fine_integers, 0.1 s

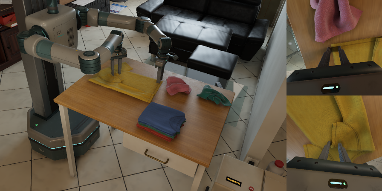R 453 78 780, 0 0 -100, -59 -81 0, 34. L 728 170 774, 0 -1 -100, 7 -100 1, 32. Base. Camera 1189 -1152 1728, -31 72 -62, 89 45 7
45300,7774,78035,29827,-9755,12,3391,72751,17005,77417,31336,1103,5,3220,0,0,0

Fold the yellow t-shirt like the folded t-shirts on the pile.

45276,7738,78048,29898,-9778,-24,2891,72747,17066,77182,31390,1107,-11,3206,0,0,0
